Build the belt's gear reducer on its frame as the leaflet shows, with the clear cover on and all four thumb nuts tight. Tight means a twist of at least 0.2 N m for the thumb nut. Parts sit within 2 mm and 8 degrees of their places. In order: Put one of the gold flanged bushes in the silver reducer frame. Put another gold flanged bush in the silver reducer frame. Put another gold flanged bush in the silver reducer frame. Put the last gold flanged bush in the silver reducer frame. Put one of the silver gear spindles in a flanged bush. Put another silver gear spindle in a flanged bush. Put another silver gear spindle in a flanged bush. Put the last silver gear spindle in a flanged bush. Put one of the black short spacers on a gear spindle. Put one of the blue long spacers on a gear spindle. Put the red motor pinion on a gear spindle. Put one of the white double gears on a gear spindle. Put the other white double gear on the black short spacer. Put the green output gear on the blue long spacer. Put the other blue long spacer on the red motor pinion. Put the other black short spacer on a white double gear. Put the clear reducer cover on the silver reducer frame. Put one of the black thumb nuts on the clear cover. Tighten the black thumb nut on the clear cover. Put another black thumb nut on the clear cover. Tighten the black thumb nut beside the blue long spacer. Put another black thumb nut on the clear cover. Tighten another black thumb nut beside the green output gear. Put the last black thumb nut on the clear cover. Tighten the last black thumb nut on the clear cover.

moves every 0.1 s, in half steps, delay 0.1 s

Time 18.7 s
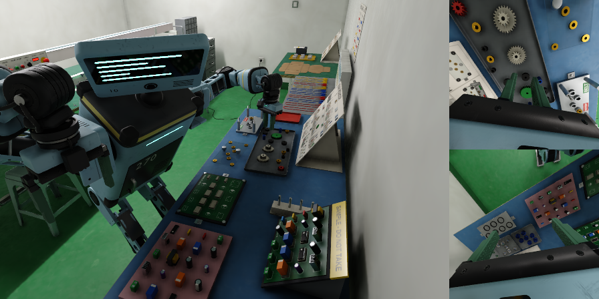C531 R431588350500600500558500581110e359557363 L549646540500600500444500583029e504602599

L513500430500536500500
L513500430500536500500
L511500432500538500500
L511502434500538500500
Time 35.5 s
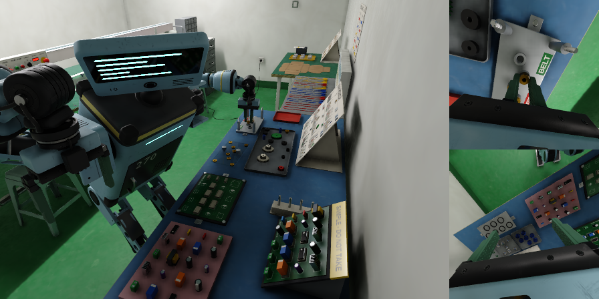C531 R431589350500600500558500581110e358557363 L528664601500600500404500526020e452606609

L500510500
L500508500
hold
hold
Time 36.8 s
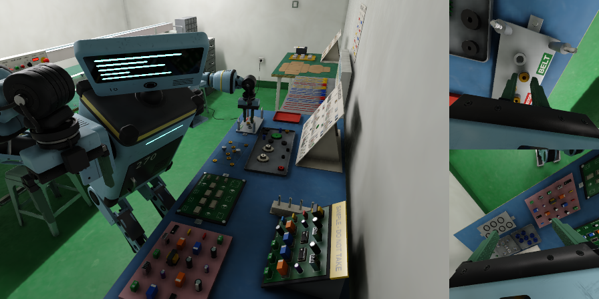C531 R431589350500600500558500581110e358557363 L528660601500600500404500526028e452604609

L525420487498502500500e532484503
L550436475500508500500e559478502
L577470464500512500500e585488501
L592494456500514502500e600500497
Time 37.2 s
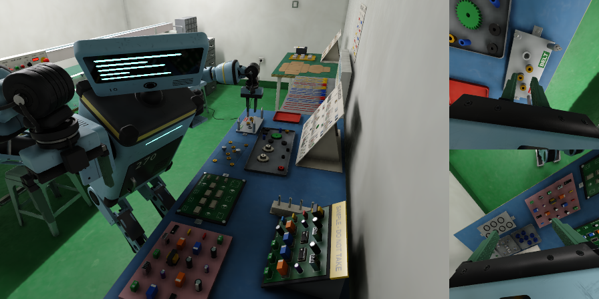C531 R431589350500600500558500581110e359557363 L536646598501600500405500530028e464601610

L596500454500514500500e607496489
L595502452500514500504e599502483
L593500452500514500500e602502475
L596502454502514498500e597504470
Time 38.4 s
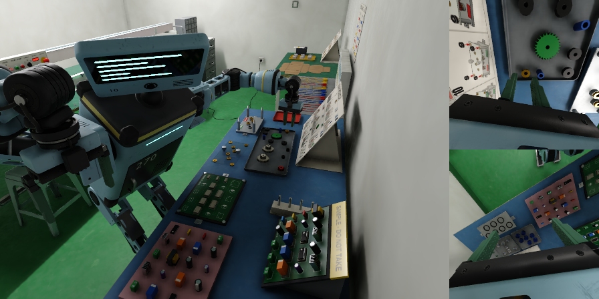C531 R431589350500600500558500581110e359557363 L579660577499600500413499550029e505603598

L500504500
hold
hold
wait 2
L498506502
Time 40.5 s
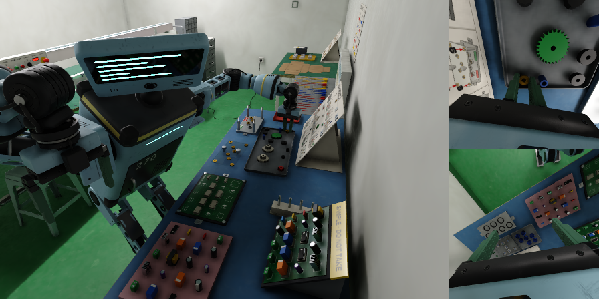C531 R431589350500600500558500581110e359557363 L579668578500600500413500550020e505603598

L500474500
L500452500
L498432500e492504505
L488416503
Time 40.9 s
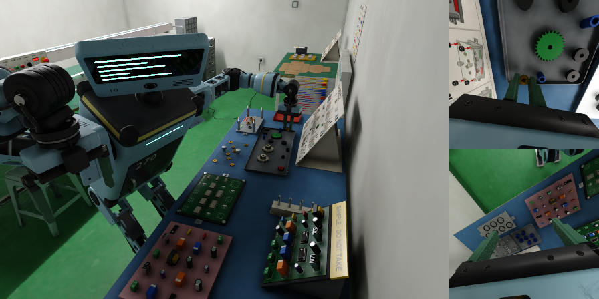C531 R431589350500600500558500581110e359557363 L579660578500600500413500550020e504603599

L473410509
L444436518500498500500
L416468525500494500500
L401490531500494500500e404498538
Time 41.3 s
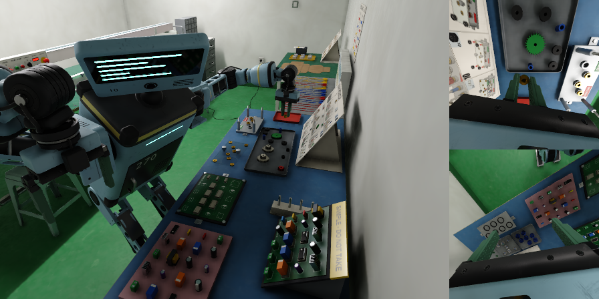C531 R431589350500600500558500581110e359557363 L570644580501600500413500549020e494601604

L397498531498494502500e399500533
L397502529498494502500e400498525
L397504529500494502500e393502519
L398510529500494502500e397504511
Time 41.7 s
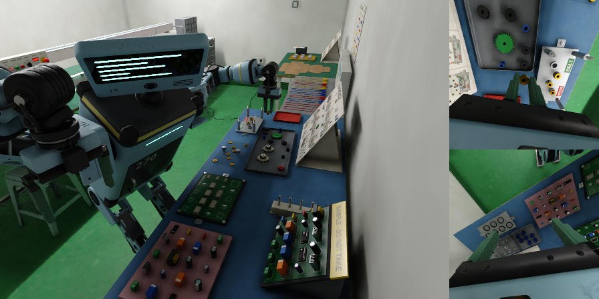C531 R431589350500600500558500581110e359557363 L547644587501600500411501545020e471602609

L408520528e402506504
L438546519498498502500e432510499
L471568507e464514498
L492568503e488516499
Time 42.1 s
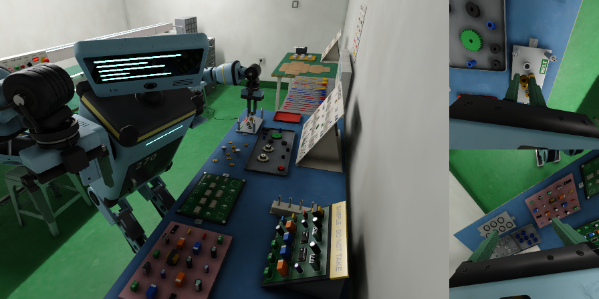C531 R431589350500600500558500581110e359558363 L531651591500600500410500543020e456604610

L500552500
L500532500
L500516500
L500506500
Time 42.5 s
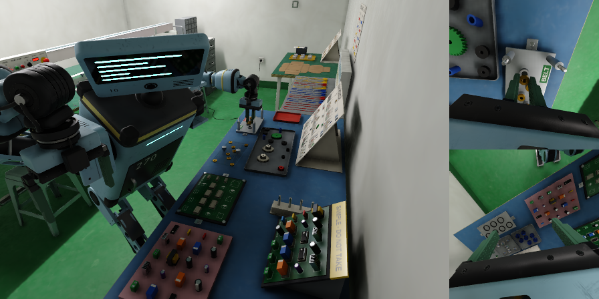C531 R431589350500600500558500581110e359557363 L530661592500600500410500543020e456605610

hold
hold
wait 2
L500502500
L500506500
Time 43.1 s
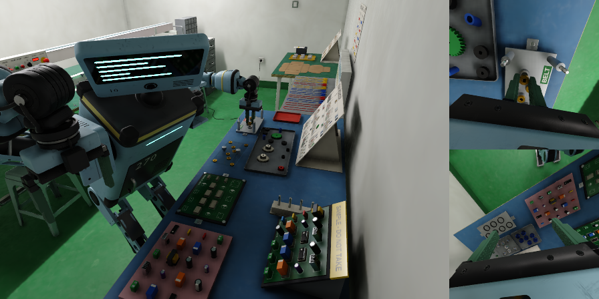C531 R431589350500600500558500581110e359557363 L530662592500600500410500543020e455605610

L498510500
L498510500
L500510500
L500512500
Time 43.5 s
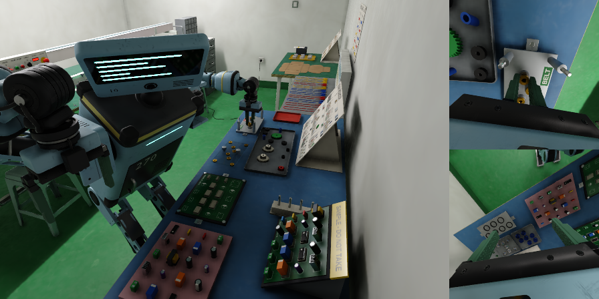C531 R431589350500600500558500581110e359557363 L530664592500600500410500543020e455605610

L500512500
L500510500
L500506500
L500504500
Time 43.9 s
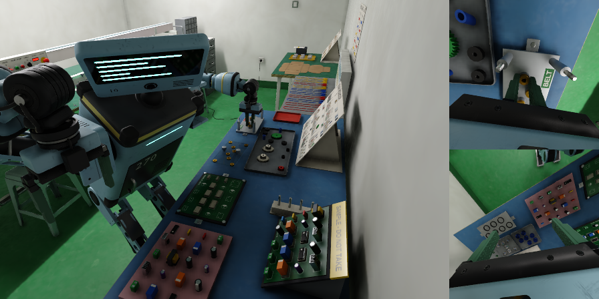C531 R431589350500600500558500581110e359557363 L530666592500600500410500543020e455606610

hold
hold
L500500500
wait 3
L500500500500500500515
L500500500500500500508
hold
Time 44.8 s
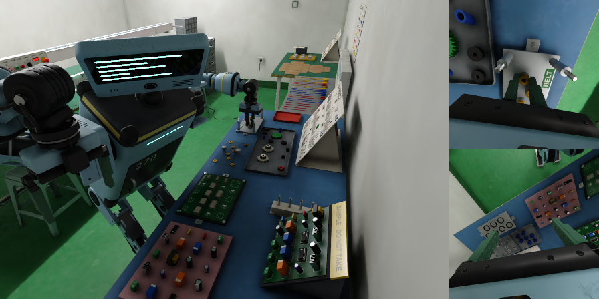C531 R431589350500600500558500581110e359557363 L530666592500600500410500543034e455605610

hold
L500496500
L500488500
L500472500
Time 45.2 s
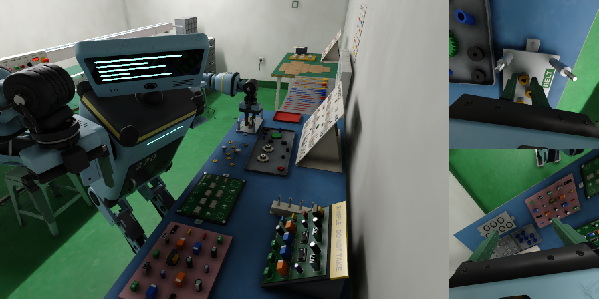C531 R431589350500600500558500581110e359557363 L530665592500600500410500543028e455605610

L500448500
L501428494e504490500
L508420477500506500500e518488500
L515432452500514500500e532490503
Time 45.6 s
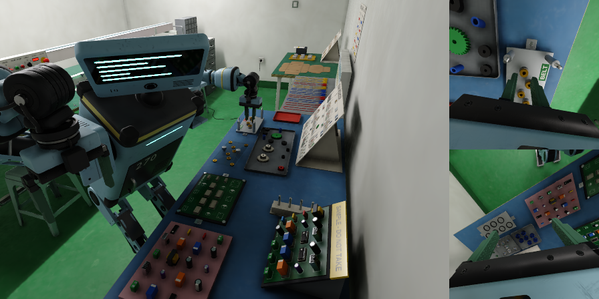C531 R431589350500600500558500581110e359557363 L530653591500600500410500543028e457602610

L522462423500522500500e553496502
L528490403500528500500
L529500396500530500500
L527500395500530500500
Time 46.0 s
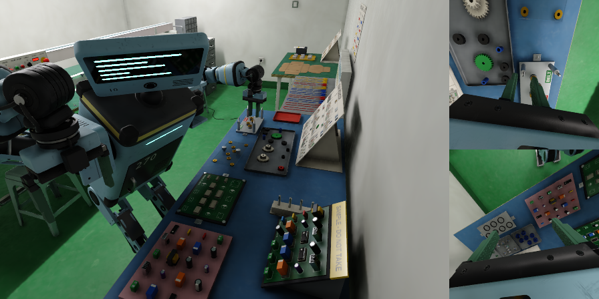C531 R431589350500600500558500581110e359557363 L536645573500600500419500558028e471601609

L523500395500530500500e591508484
L519502395500530500500
L517500394498528500500
L511500392498528500503
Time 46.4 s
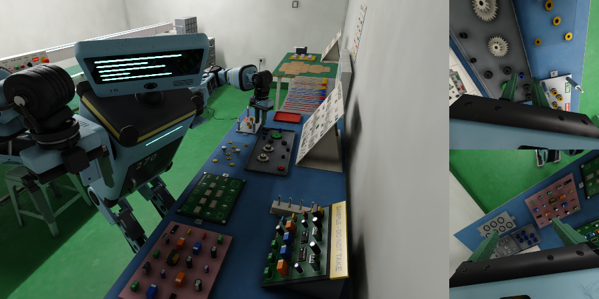C531 R431589350500600500558500581110e359557363 L541646550500600501434500575028e492602605

L507500393500530500500
L503500393500532500495
L499500394498532500500
L495502394498532500496
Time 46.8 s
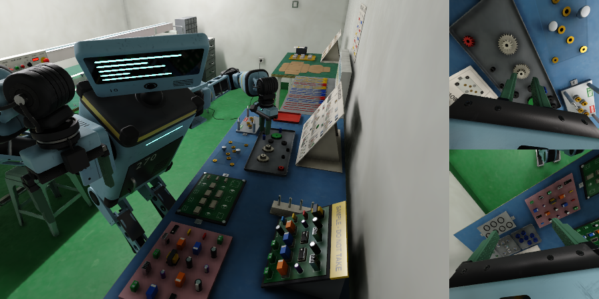C531 R431589350500600500558500581110e359557363 L542645526500600500453500588026e513604593

L495500394500532500500
L493500392500530500500
L493500392500530500500e575508408
L495500392500532500500e566502402
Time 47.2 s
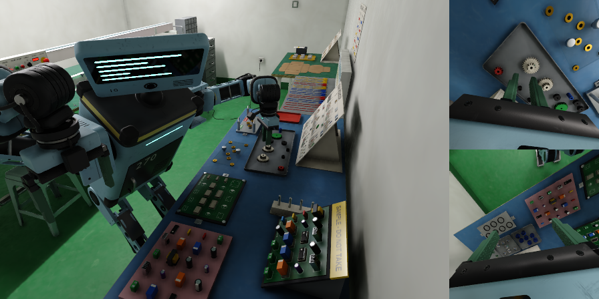C531 R431589350500600500558500581110e359557363 L541646502500600501475499597024e531606574

L497500394498534500500
L497500394498532500503
L497500394500528500500
L499500392500528500500
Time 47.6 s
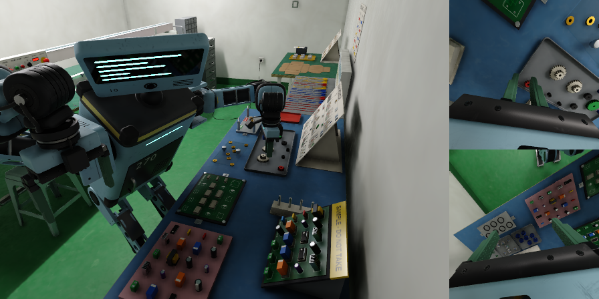C531 R431589350500600500558500581110e359557363 L540646479500600500500500600027e543607551

L503500393498528500495
L505500393498528500500e513494398
L507500393498530498500
L507502395500530498500
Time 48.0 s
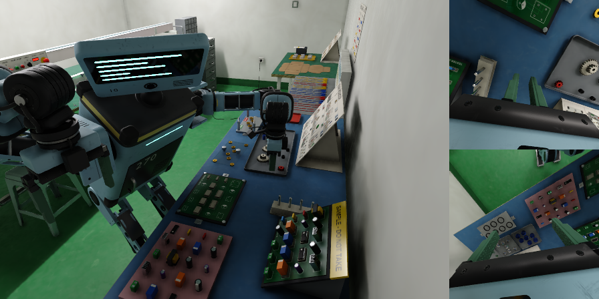C531 R431588350500600500558500581110e359557363 L541646455499600500521500598022e546607527

L508506403500530500500
L507510419498526500500
L506518443498516498500
L504522465
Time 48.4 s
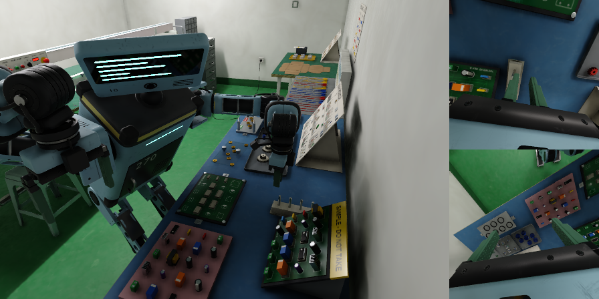C531 R431589350500600500558500581110e359557363 L543647435499600501541500591022e545607510

L502518484498502500500
L502512496
hold
hold
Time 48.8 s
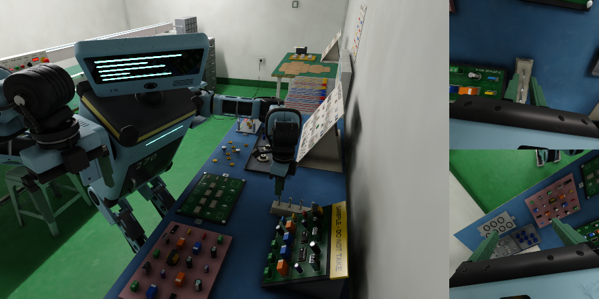C531 R431589350500600500558500581110e359557363 L543651432500600500542500591022e544609508

hold
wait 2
L504506500
L506516497
L506528497
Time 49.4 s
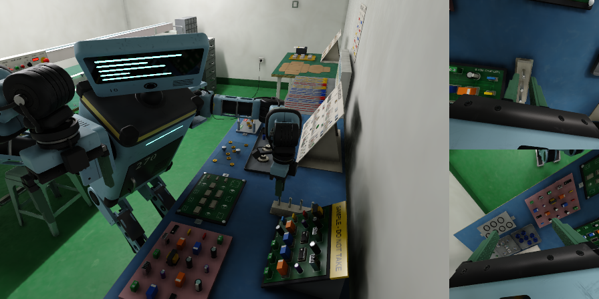C531 R431589350500600500558500581110e359557363 L544652432500600500542500591022e544609508

L502532498
L500528500
L500522500
hold
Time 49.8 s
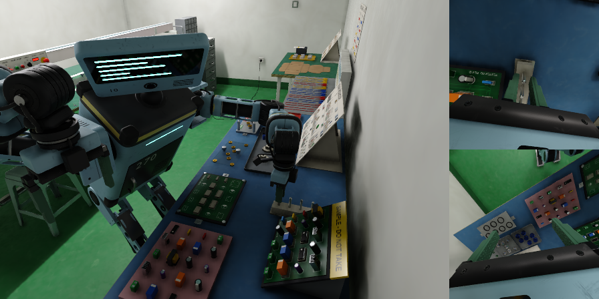C531 R431589350500600500558500581110e359557363 L544658432500600500542500591022e544612508

hold
L500500502500500500478
hold
L500500500
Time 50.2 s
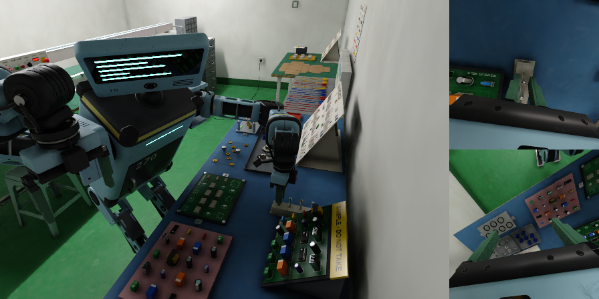C531 R431589350500600500558500581110e359557363 L544659432500600500542500591007e544613508

hold
hold
hold
L500488500
L500474500
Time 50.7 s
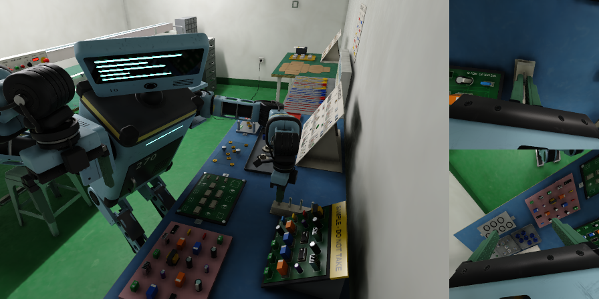C531 R431589350500600500558500581110e359557363 L544658432500600500542500591007e544612508

L500450500
L500430502
L499412510e502442502
L499410524502496500500e502428518
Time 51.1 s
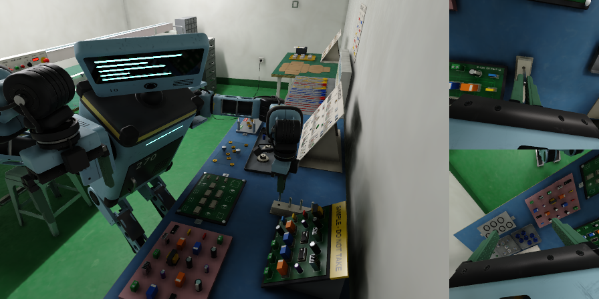C531 R431589350500600500558500581110e359557363 L544644433500600500542500591007e544604508

L498436561500484500500e506434560
L498470593500474500500e510462593
L496496609500472500500e507494606
L496502611502472502500
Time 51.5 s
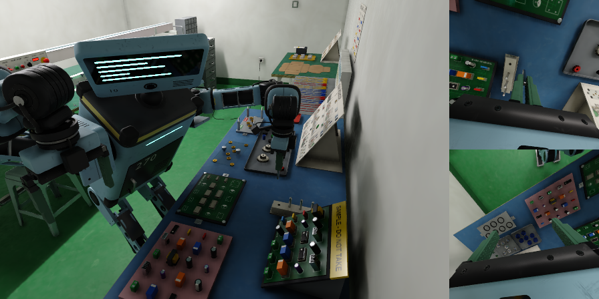C531 R431589350500600500558500581110e359557363 L543635450501600499527500596007e546595526

L496502611502472502500
L494502609500472502500
L494502609500472500500
L496502611502472500500
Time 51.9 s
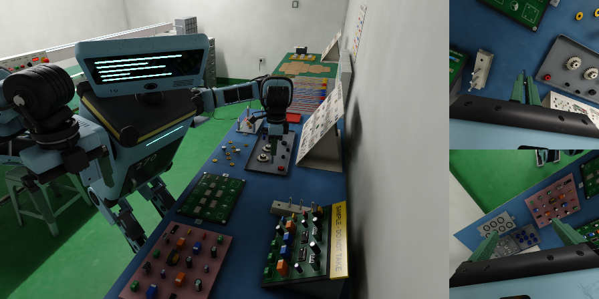C531 R431589350500600500558500581110e359557363 L542635474500600499506501600007e543597549

L496502611502474502500
L496500611500474502500
L496500609500470500500
L496500609502470500500
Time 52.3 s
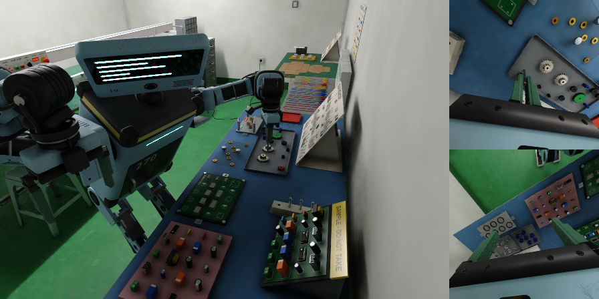C531 R431589350500600500558500581110e359557363 L541635498500600499485501599007e532600572

L496502609502470500500
L496502609500470500500
L496500609500472500500
L496498609502472502500
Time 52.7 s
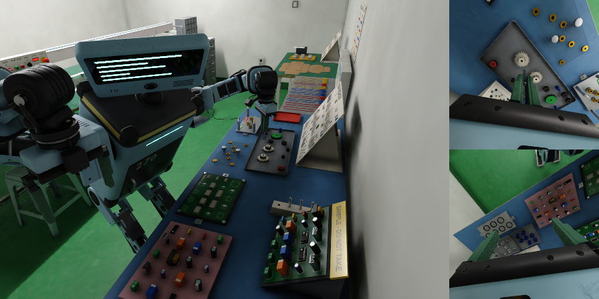C531 R431589350500600500558500581110e359557363 L539635522501600499464501593007e514603592

L496498609502472502500
L495500607500470500500
L495502607500470500500
L496500609502470500500e400480539
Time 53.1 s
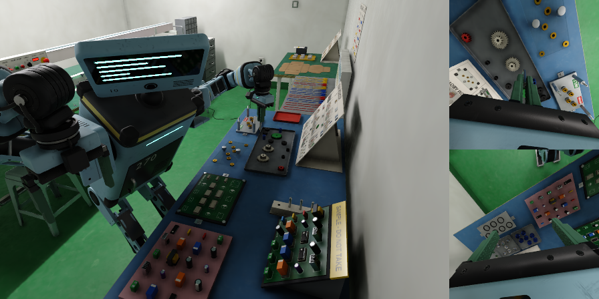C531 R431589350500600500558500581110e359557363 L538635546500600499444501583007e493606604

L496500609502470500500e397460531
L495500607500472500500e400448521
L497500607500474500500e405442512
L498498609502474500500e424458504
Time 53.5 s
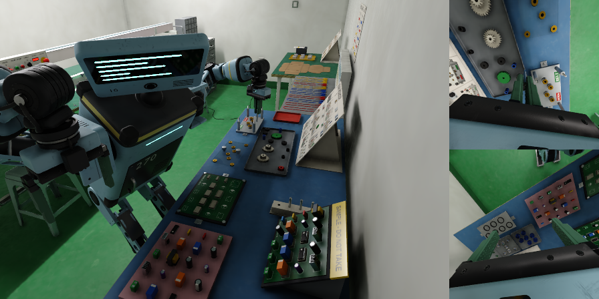C531 R431589350500600500558500581110e359557363 L537635570500600499427500569007e472595609

L496498609502474500500e440484502
L496500609500474500500e454496501
L496500609500472500500e464498500
L496502609502472500500e474502501
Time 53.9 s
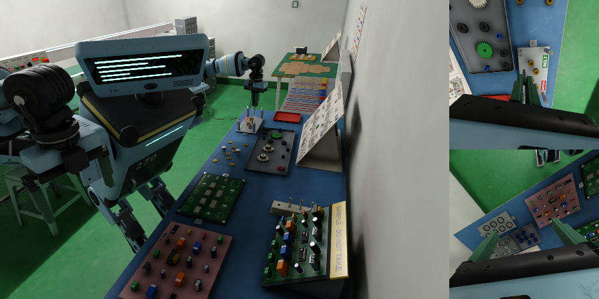C531 R431589350500600500558500581110e359557363 L535635595500600499415500552007e461593609

L495504607502472500500
L497512601502472500500
L498538573502480500500
L500562540502490500500
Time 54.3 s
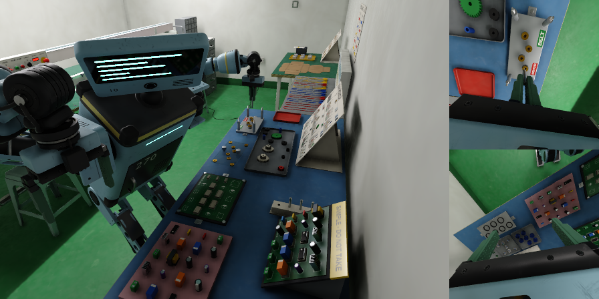C531 R431589350500600500558500581110e359557363 L534639615500600500406500535007e458593609

L502566516e496524502
L500554504
L500534498
L500518498
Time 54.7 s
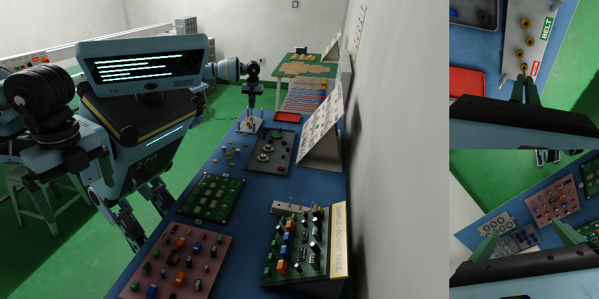C531 R431589350500600500558500581110e359557363 L534650617500600500406500534007e457597609

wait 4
L500500500
hold
hold
L500502500
L500506500
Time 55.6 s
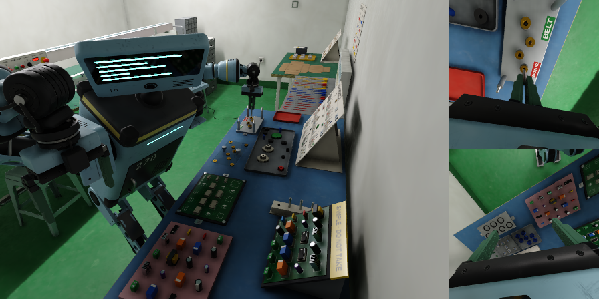C531 R431589350500600500558500581110e359557363 L534651617500600500406500534007e458597609

L500508502
L500510502
L500510500
L500510500
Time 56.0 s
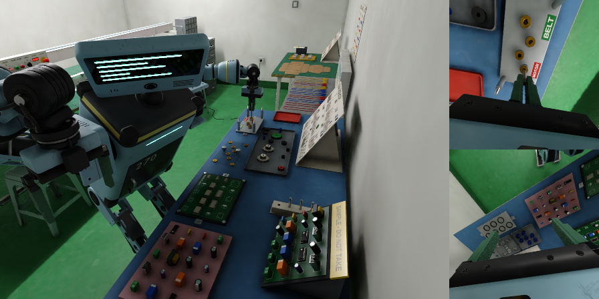C531 R431589350500600500558500581110e359557363 L534654617500600500406500534007e458597609

L500510500
L500510500
L500510500
L500510500
